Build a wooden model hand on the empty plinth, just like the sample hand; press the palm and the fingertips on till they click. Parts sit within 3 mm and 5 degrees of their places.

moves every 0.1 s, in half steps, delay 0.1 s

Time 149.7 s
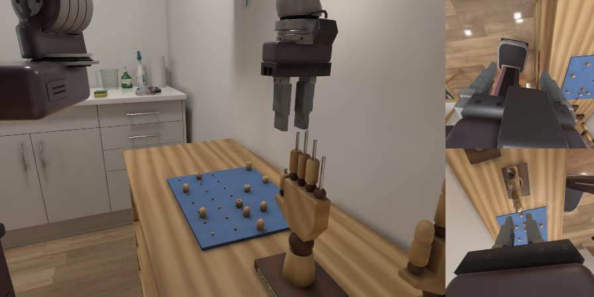C518 R528532372500600499405500468027e479427384 L383534468500600500600500508094e357423432

R467562587
R470564587
R471566585
R470570582
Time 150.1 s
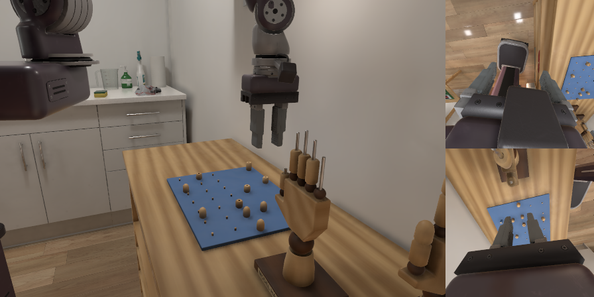C518 R522546391500600499405500468032e482430393 L383534468500600500600500508094e357422432

R471574580
R473572577503500499503
R474576575
R476580572501500498496
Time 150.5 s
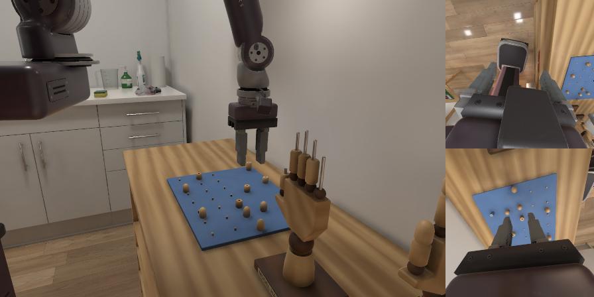C518 R516562409500600500405500468035e488439404 L383534468500600500600500508094e357422432

R477582566
R479582559
R485570540
R491554523
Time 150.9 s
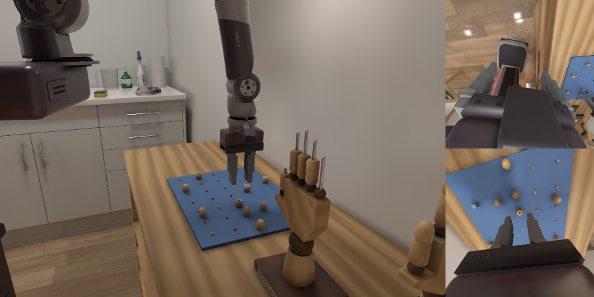C518 R512580423500600499405500468031e492454416 L383534468500600500600500508094e357422432

R497528510
R497508501
hold
R499498497500500500500
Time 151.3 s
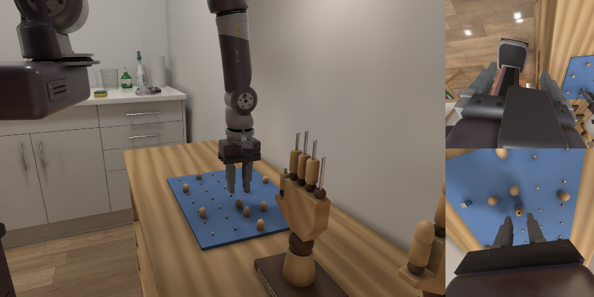C518 R511586425500600500405500468031e493461419 L383534468500600500600500508094e357422432

hold
hold
hold
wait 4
R500514496
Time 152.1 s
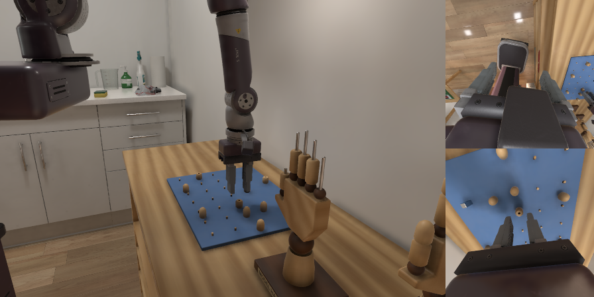C518 R512586424500600500405500468031e493461419 L383534468500600500600500508094e357422432

R501532491
R500540493
R499536497
R498522499
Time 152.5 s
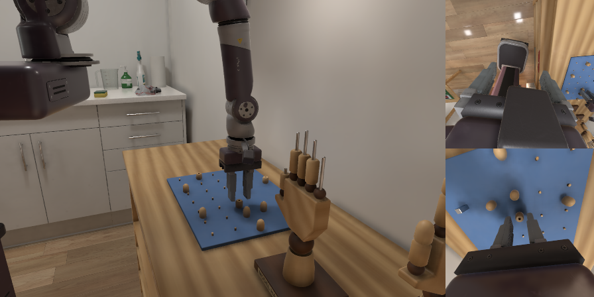C518 R512592423500600500405500468031e495467419 L383534468500600500600500508094e357422432

hold
hold
R498496499500500500469
hold
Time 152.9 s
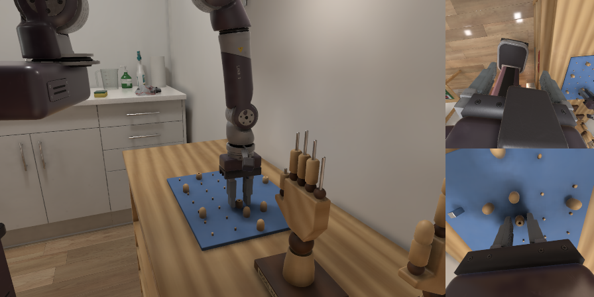C518 R512595423500600500405500468031e495470419 L383534468500600500600500508094e357422432

hold
hold
hold
hold
R498478499
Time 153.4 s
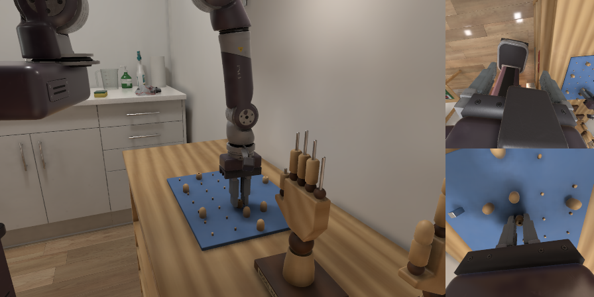C518 R512594423500600500405500468018e495469419 L383534468500600500600500508094e357422432

R499456497
R502432489
R506414478
R512408463
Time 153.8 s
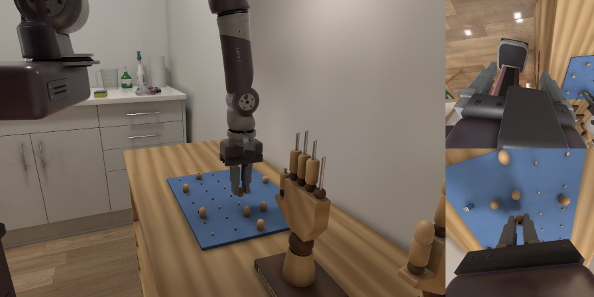C518 R513583422501600500405500468018e494461418 L383534468500600499600500508094e357423432

R517408452
R522412443
R524414440
R524418435
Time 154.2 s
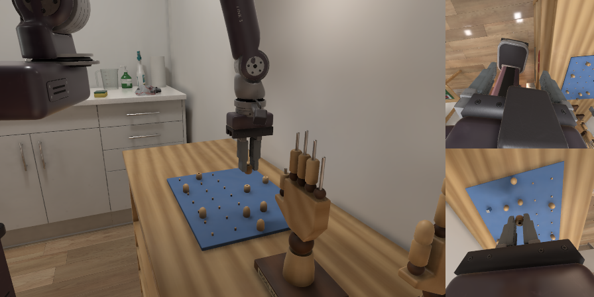C518 R517564411500600500405500468018e489444409 L383534468500600499600500508094e357423432

R525422431
R526424429500500500500
R527426427
R526430425
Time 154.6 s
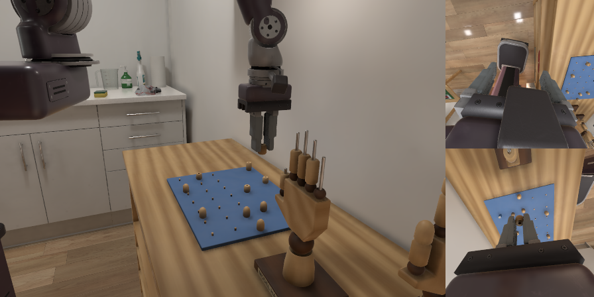C518 R523547397501600500405501468018e484433399 L383534468500600499600500508094e357423432

R525432422
R527432419
R527436419
R525440415
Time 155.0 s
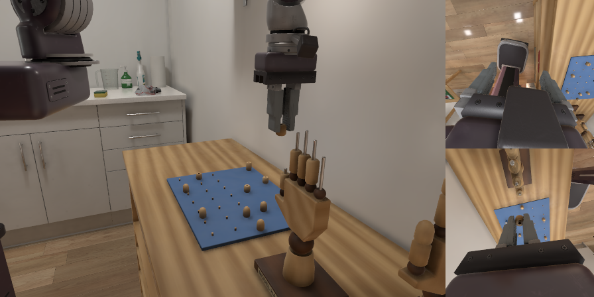C518 R529533380501600500405501468018e480427390 L383534468500600500600500508094e357423432

R525444410
R525454408
R523470407
R517502420
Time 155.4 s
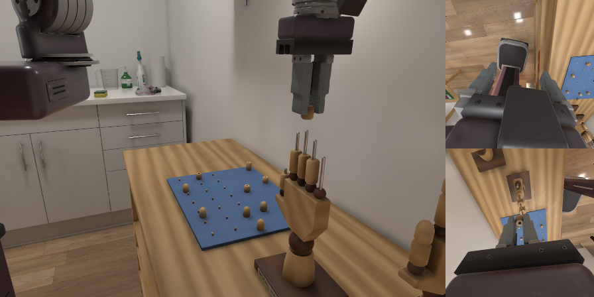C518 R534522361500600500405500468018e478426381 L383534468500600500600500508094e357423432

R512532437
R505548461
R500546484
R498526496
